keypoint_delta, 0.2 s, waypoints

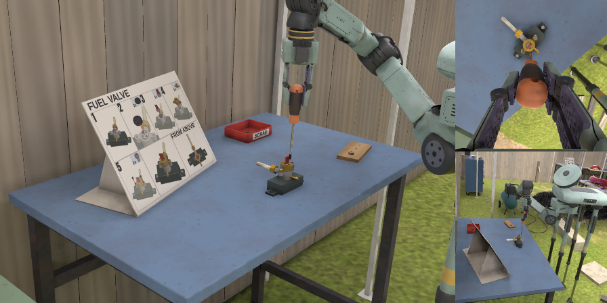R 188 368 1395, -1 100 0, 100 1 3, 32. Base. Camera 631, 1 35 94, 100 -3 0

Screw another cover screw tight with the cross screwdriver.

R506500507534500499470500503 B500500500
